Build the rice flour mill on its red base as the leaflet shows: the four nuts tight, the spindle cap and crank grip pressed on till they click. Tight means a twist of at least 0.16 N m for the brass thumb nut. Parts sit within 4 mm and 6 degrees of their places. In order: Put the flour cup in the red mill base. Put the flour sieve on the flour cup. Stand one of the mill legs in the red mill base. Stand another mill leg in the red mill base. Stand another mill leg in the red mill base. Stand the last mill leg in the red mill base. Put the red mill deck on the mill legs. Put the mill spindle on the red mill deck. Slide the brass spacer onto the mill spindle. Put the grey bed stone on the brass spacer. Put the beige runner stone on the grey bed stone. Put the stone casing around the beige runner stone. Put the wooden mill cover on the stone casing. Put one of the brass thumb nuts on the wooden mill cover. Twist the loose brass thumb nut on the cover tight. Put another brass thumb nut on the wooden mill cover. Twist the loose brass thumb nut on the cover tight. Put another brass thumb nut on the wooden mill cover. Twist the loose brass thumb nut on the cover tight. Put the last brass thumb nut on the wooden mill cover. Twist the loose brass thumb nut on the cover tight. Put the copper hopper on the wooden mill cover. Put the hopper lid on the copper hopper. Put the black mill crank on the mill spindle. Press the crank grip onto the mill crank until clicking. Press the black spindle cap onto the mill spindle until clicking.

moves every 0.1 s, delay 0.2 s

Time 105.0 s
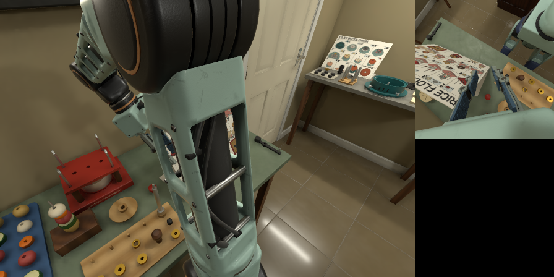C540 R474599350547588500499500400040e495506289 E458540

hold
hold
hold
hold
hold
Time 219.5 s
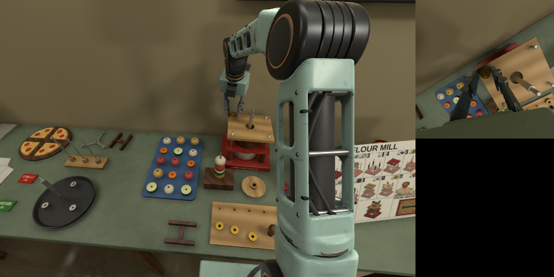C546 R529622408506598519597499474035e536523314 E504546

R500500500499452500500
R500501501500451500500
R500501500500451500500
R501500500499451500500e525520513
R500500500499454500485
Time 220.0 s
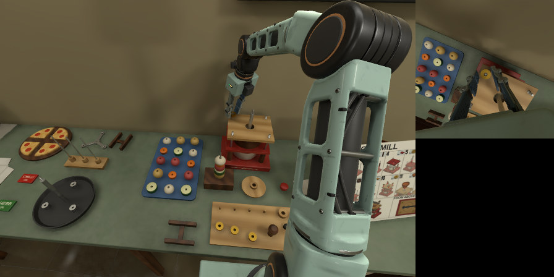C546 R529622408489598516578498562035e551526316 E504546

R500501500500470501500
hold
R500500500500516500500
R500500500500539500500
R500500500500548500493
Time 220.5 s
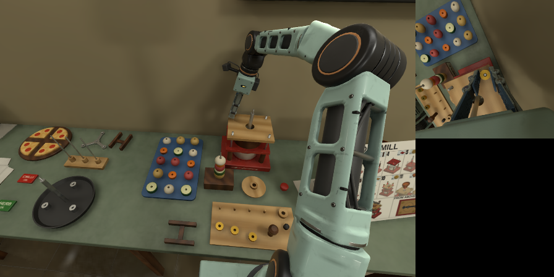C546 R529622408482598506525499597027e559534321 E504546

R500500499500549500504
R499500499500550500500
R499500499499550500500
R499499499499549500500
R499499499500549500500
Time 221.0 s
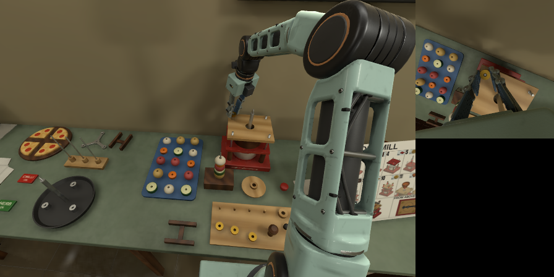C546 R529622408492598519589499545026e549525314 E504546

R499499499500550500500
R499499499500550500500
R498499499500550501500
R498499499501549500500
R498499499501549500500e483514512
